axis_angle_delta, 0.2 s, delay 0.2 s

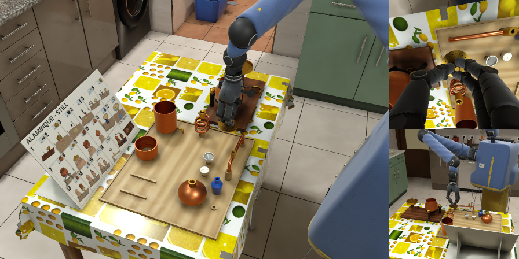R 634 -58 131, 0 0 -100, -22 98 0, 0, tips 0 -10 176, 15 11 178, -15 5 177. Base. Camera -27 792 1046, 52 -53 -67, -71 -71 0

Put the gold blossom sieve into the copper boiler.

position: 0.4 -0.5 5.4; rotation: -0.60 0.80 0.07 0.3; thumb: 0.0 0.6 -0.2; index: 0.0 -0.5 -0.2; middle: 0.0 -0.3 -0.1
base: 0.0 0.0 0.0
